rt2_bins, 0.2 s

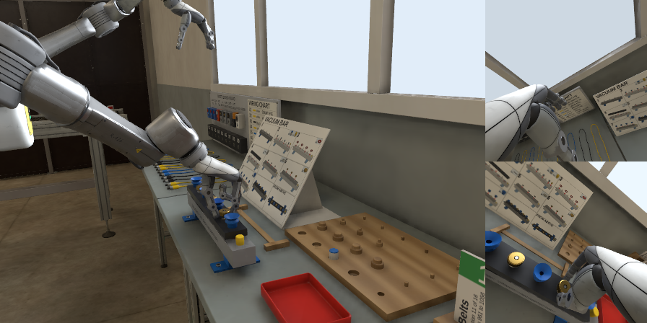R 474 -525 94, -1 0 -100, 96 -27 -1, 12, tips 15 31 135, 17 70 135, 7 48 68, -11 46 60. L 674 -30 506, 0 0 -100, -100 0 0, 104, tips 9 10 133, 25 -112 135, 6 -113 135, -11 -113 131. Camera 85 -1242 415, 51 82 -24, 84 -54 -5

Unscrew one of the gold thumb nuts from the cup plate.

0 128 128 128 128 128 138 255 128 128 128 128 128 128 128 128 128 128 128 128 128 128 128 128 128 128 0 128 128 128 128 128 128 128 128 128 128 128 128
